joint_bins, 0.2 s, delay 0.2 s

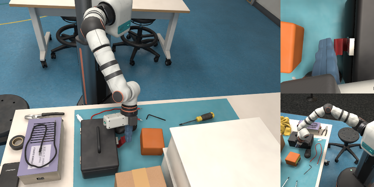R joints -53 134 71 -63 31 -147, 502 -461 837, 31 -36 -88, -49 -85 18, 0. Torso joints 680. Camera 725 -859 1585, -32 62 -72, 82 56 12

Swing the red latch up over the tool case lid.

134 123 130 123 131 127 1 128
